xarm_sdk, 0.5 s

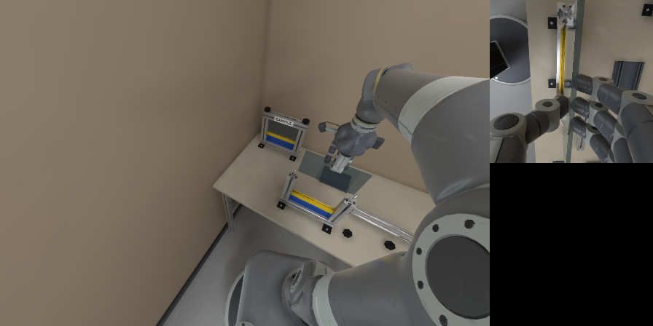R 443 -73 385, 9 -4 -99, 93 -34 10, 0, tips 0 -13 175, 30 10 178, 0 10 178, -30 9 178. Base. Camera 17 172 822, 64 12 -76, 19 -98 0
arm.set_servo_cartesian([442.6, -72.5, 385.3, 174.2, 0.3, 69.9])
arm.set_gripper_position(0)
arm.move_thumb(0.0, -13.2, 175.1)
arm.move_index(30.3, 10.1, 177.7)
arm.move_middle(0.0, 9.8, 177.6)
arm.move_ring(-30.3, 9.2, 178.0)
base.move(0.0, 0.0, 0.0)

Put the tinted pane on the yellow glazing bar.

arm.set_servo_cartesian([443.0, -72.6, 350.6, 174.1, 0.2, 69.9])
arm.move_thumb(0.0, 15.4, 159.2)
arm.move_index(30.3, -4.7, 171.2)
arm.move_middle(0.0, -4.7, 171.2)
arm.move_ring(-30.3, -7.6, 170.1)
base.move(-0.1, 0.0, 0.0)
